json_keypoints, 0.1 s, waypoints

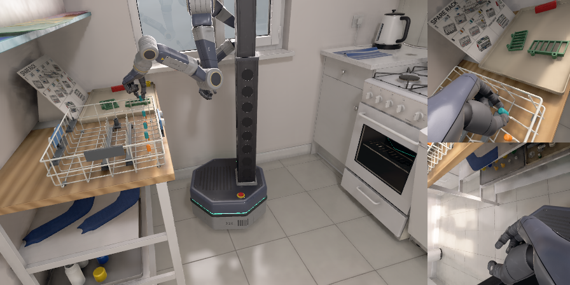R 68 -2 828, -60 77 -22, 67 33 -67, 12, tips 15 27 124, 15 66 125, 7 43 74, -10 41 66, -21 39 60. L 359 336 962, -5 -14 -99, -94 34 0, 1, tips 15 -35 125, 16 -59 126, 6 -44 68, -10 -42 60, -21 -40 55. Base. Camera -1 1399 1328, 5 -87 -50, -100 -2 -6
{"right": {"points": [139.9, -94.8, 854.8, 57.2, -7.8, 838.8, 78.9, 2.8, 817.2], "thumb": [14.8, 27.3, 124.0], "index": [15.3, 66.2, 125.5], "middle": [6.7, 43.3, 74.3], "ring": [-9.9, 40.5, 65.8], "little": [-20.9, 39.2, 59.6]}, "left": {"points": [365.1, 352.1, 1080.6, 349.4, 339.4, 961.8, 369.6, 332.2, 961.8], "thumb": [15.5, -35.1, 124.6], "index": [15.6, -59.1, 125.9], "middle": [6.3, -43.9, 68.0], "ring": [-9.8, -41.7, 60.1], "little": [-21.3, -40.2, 54.6]}, "base": [0.0, 0.0, 0.000]}

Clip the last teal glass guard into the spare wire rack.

{"right": {"points": [140.5, -94.4, 855.5, 57.2, -8.1, 838.8, 79.0, 2.6, 817.2], "thumb": [14.8, 26.5, 125.0], "index": [14.6, 65.4, 125.5], "middle": [6.6, 43.4, 74.4], "little": [-20.9, 39.5, 59.9]}, "left": {"points": [364.9, 351.5, 1072.2, 349.7, 339.0, 953.4, 368.6, 332.3, 953.4], "thumb": [16.0, -39.2, 123.5], "index": [16.2, -54.2, 124.6], "middle": [6.2, -44.0, 67.3], "little": [-21.1, -40.1, 54.7]}, "base": [0.0, 0.7, 0.000]}
